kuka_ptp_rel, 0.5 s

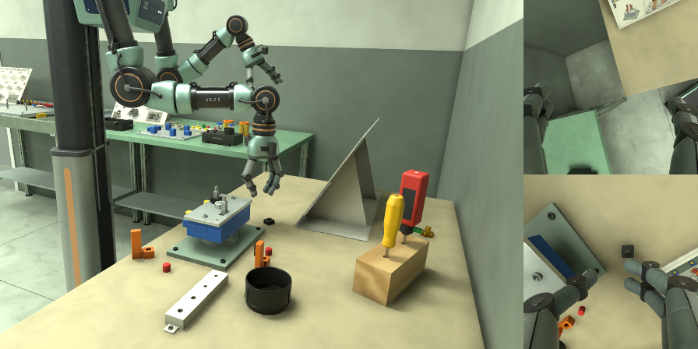R joints 7 0 85 0 -92 -36, 461 -235 103, 0 0 -100, 80 59 0, 29, tips 0 -23 145, 12 23 147, -12 22 146. L joints 0 10 134 10 -106 53, 462 260 339, 47 0 -88, -62 -71 -33, 126, tips 0 75 145, 12 -74 147, -12 -74 147. Torso joints 937. Base. Camera 453 -1171 418, 1 96 -28, 100 1 5

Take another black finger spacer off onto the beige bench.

R: PTP_REL {A1 -14.52, A2 13.92, A3 22.85, A4 13.98, A5 -7.99, A6 -20.51}
R: GRIP(30.2)
L: PTP_REL {A1 0.14, A2 0.12, A3 -0.27, A4 0.14, A5 0.09, A6 0.06}
